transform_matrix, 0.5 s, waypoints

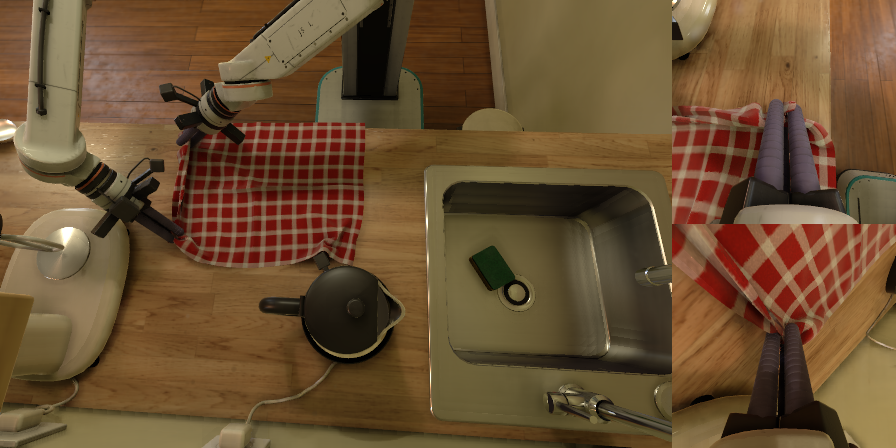R 796 -424 934, 32 46 -83, -30 88 37, 9. L 581 -434 945, 14 -75 -64, -97 -24 7, 9. Camera 963 -43 1601, -29 -6 -96, -5 100 -5
right matrix: -0.898 -0.302 0.320 0.796 -0.131 0.878 0.461 -0.424 -0.420 0.372 -0.828 0.934; gripper: 0.009
left matrix: 0.201 -0.970 0.139 0.581 -0.614 -0.235 -0.754 -0.434 0.764 0.067 -0.642 0.945; gripper: 0.009

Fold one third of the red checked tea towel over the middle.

right matrix: -0.895 -0.302 0.327 0.797 -0.129 0.879 0.460 -0.403 -0.427 0.370 -0.825 0.968; gripper: 0.005
left matrix: 0.204 -0.969 0.138 0.581 -0.687 -0.243 -0.685 -0.407 0.698 0.045 -0.715 0.977; gripper: 0.005
